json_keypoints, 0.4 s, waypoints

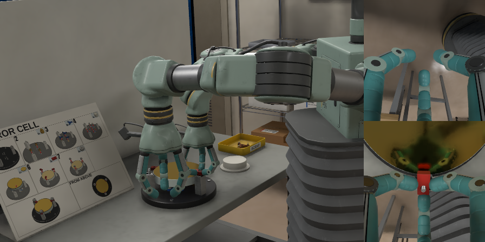R 441 -130 83, 0 0 -100, -94 -33 0, 17, tips 0 -18 133, 13 8 133, -13 7 132. L 533 264 210, 0 0 -100, 0 -100 0, 29, tips 0 23 146, 20 -11 147, -19 -11 147. Base. Camera 491 1294 647, 0 -96 -27, -100 2 -6
{"right": {"points": [441.1, -130.5, 202.9, 458.4, -124.0, 82.9, 423.8, -136.0, 82.9], "thumb": [0.0, -18.0, 133.1], "index": [13.5, 8.1, 132.9], "middle": [-13.5, 7.3, 132.4]}, "left": {"points": [533.7, 264.1, 330.3, 533.4, 239.2, 210.4, 533.4, 288.5, 210.2], "thumb": [0.0, 23.0, 146.3], "index": [19.6, -11.1, 146.8], "middle": [-19.3, -11.3, 146.7]}, "base": [0.0, 0.0, 0.000]}

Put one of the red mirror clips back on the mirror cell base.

{"right": {"points": [442.1, -131.0, 200.4, 458.9, -125.0, 80.3, 424.0, -136.9, 80.5], "thumb": [0.0, -18.9, 133.0], "index": [14.4, 8.2, 132.8], "middle": [-14.6, 7.3, 132.5]}, "left": {"points": [534.1, 264.0, 330.1, 534.0, 238.6, 210.2, 534.0, 288.3, 210.0], "thumb": [0.0, 23.2, 146.4], "index": [20.0, -11.2, 146.9], "middle": [-19.7, -11.4, 146.8]}, "base": [0.0, 0.3, 0.001]}
